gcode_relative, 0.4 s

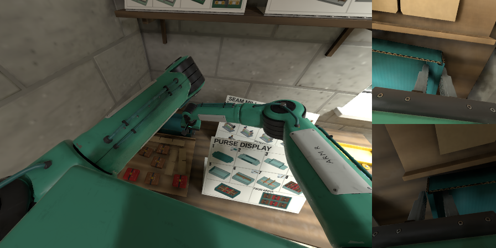R 606 137 887, 14 1 -99, -7 100 0, 30. L 596 380 892, 10 -2 -99, -6 100 -2, 20. Base. Head 17 49. Camera 130 22 1527, 63 20 -75, 29 -96 0

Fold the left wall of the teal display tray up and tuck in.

T2 G91 G1 X0.2 Y-0.5 Z0.0 A0.0 B0.0 C0.0 S10.2
